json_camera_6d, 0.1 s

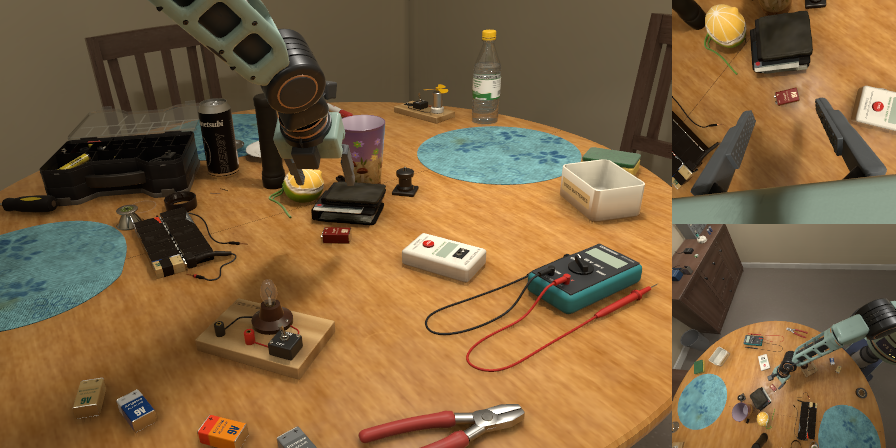R -17 -69 932, 18 49 85, 98 2 -22, 67. Camera 1244, -6 -89 -46
{"arm": {"position": [-0.017, -0.069, 0.932], "rotation": [0.127, -0.870, 0.477, 0.975, 0.023, -0.219], "gripper": 0.067}}

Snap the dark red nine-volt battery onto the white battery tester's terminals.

{"arm": {"position": [-0.018, -0.065, 0.945], "rotation": [0.100, -0.862, 0.497, 0.986, 0.020, -0.163], "gripper": 0.067}}
